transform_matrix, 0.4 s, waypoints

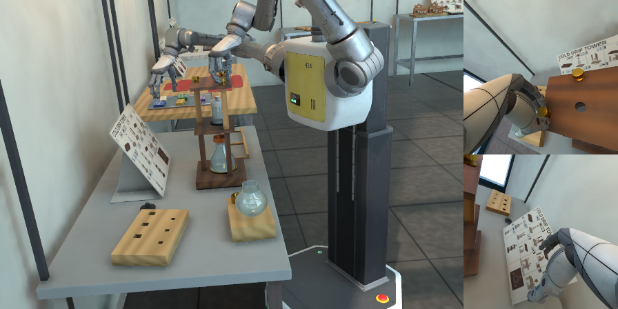R 441 -520 315, 0 0 -100, 92 39 0, 89, tips 10 -1 133, 26 104 135, 7 104 135, -11 44 71. L 344 -182 407, 0 0 -100, -98 -19 0, 21, tips 15 -29 134, 26 -67 136, 7 -67 135, -11 -43 71. Base. Camera 1035 1279 727, -41 -84 -35, -89 46 -7
right matrix: -0.389 0.921 0.001 0.441 0.921 0.389 0.001 -0.520 0.001 0.001 -1.000 0.315; gripper: 0.089; thumb: 0.010 -0.001 0.133; index: 0.026 0.104 0.135; middle: 0.007 0.104 0.135; ring: -0.011 0.044 0.071
left matrix: 0.190 -0.982 -0.002 0.344 -0.982 -0.190 0.000 -0.182 0.000 0.002 -1.000 0.407; gripper: 0.021; thumb: 0.015 -0.029 0.134; index: 0.026 -0.067 0.136; middle: 0.007 -0.067 0.135; ring: -0.011 -0.043 0.071
base: 0.000 0.000 0.000

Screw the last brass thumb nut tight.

right matrix: -0.389 0.921 0.001 0.441 0.921 0.389 0.000 -0.520 0.000 0.001 -1.000 0.316
left matrix: -0.093 -0.996 0.000 0.343 -0.996 0.093 -0.005 -0.183 0.005 -0.001 -1.000 0.403; gripper: 0.004; thumb: 0.015 -0.039 0.133; index: 0.025 -0.064 0.135; middle: 0.006 -0.064 0.133; ring: -0.011 -0.043 0.068
